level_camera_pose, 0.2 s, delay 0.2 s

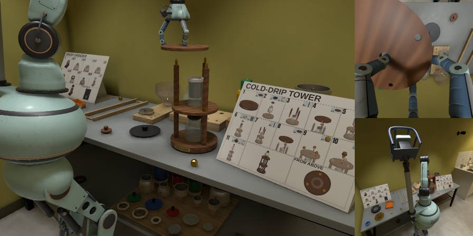R 0 91 1118, 0 100 0, -45 0 89, 84, tips 0 -58 147, 41 21 147, -41 21 146. Base. Camera 473, 0 34 94, 100 0 0
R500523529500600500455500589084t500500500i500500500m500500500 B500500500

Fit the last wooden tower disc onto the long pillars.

R506523522500600499455501589069t500520499i491487498m509487497
